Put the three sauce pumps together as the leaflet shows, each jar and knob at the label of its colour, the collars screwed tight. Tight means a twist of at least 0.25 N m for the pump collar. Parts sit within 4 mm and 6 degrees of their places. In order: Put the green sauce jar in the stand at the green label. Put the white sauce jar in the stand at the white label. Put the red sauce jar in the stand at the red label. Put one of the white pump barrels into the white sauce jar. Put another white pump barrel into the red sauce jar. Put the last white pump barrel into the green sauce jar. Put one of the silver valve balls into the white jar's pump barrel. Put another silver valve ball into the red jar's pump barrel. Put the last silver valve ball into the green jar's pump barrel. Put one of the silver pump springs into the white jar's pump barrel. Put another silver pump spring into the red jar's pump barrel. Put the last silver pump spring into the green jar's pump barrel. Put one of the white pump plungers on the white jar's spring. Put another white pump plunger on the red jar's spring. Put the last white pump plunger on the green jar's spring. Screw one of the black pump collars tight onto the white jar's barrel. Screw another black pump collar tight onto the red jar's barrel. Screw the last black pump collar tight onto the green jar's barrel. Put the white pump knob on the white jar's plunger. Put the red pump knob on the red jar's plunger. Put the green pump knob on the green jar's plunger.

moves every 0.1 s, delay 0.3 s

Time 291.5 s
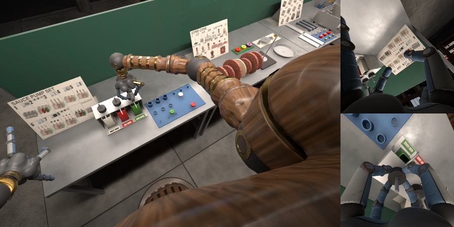C559 R433697404500600500409500458045t500467678i531501678m500532679r467501679e532611373 L340673298462566565414500449057t500539679i646500658m500462679r355500658e355595154

R504499500500548499500e495510494
R504499500500549500500m495486494r514494494e495511493
R503499500501550500500i486506494m491486494r513490494e495511492
R503499501501550499500i487512494m486486494r513484494
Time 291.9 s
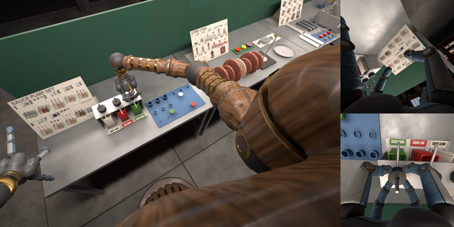C559 R433697404500600500402500520045t500467678i532501679m502532679r467502679e532616371 L341673298462566565414500449057t500539679i646500658m500462679r355500658e355595154

R504499501500551499500i488516494m483487494
R504500500500551500500e495512492
R504500500500551500500e495511492
R503500499500551500500e494513490
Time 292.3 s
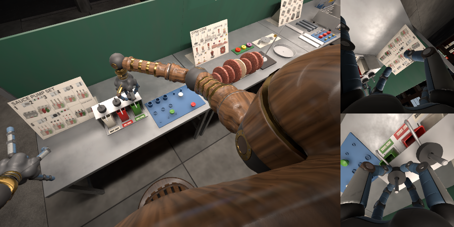C559 R433697404500600500449500586044t500467678i532494678m507531678r468506678e531622367 L341674298462566565414500449057t500539679i646500658m500462679r355500658e355595154

R503500499501536500500
R503500498501516499500
R502500499500505499500
Ri484508493m494487494r511494495
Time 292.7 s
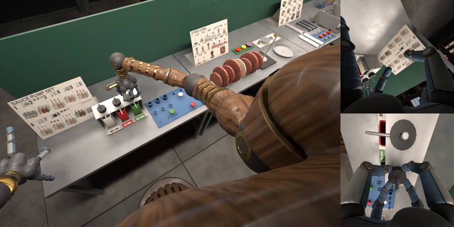C559 R433697405500600500522500597046t500466678i533497679m503531678r468504678e530627364 L340673298462566565414500449057t500539679i646500658m500462679r355500658e355595154

Rt501507497i486504494m496488495r510496496
Rt500503499i494503498m497495498r505498498
Rt500499500i500501500m499500500r499500500
Ri501501500m500501500
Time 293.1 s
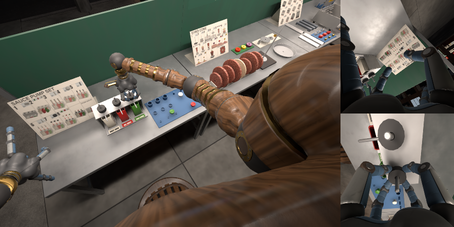C559 R433697405500600500535500594045t500466678i533499679m500531678r469499678e529628363 L340673298462566565414500449057t500539679i646500658m500462679r355500658e355595154

Rt500498500i501501500m499502500r498499500
R502499499500492500500t500498500i502501500m499502500r498499500
R502499499500479500500t500496500i503500500m499504500r496500500
R501499499500473501500t500496500i505500499m500507500r494501500e500490507
R501499500500472501500i505500499r494501500
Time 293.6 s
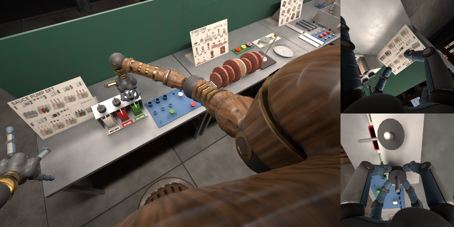C559 R433697404500600500534500594049t500464678i536499679m500533678r467499678e529628363 L340673298462566565414500449057t500539679i646500658m500462679r355500658e354595154

R501499500500481500500i503501499
R501499499500493500500i501501500
R501499499
Rr499500501
